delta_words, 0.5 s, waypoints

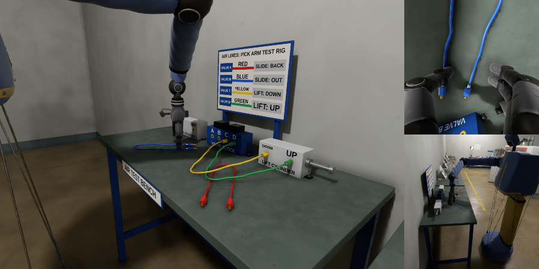R -115 311 1055, -1 100 7, -14 -7 99, 79, tips 0 -51 177, 15 50 178, -15 50 178. Base. Camera 336, 0 25 97, 100 0 0

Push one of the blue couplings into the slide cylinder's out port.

R right 12 up 10 away 1 tipnear 1 cw 1 close 36t500518481i500480481m500480481 B500500500
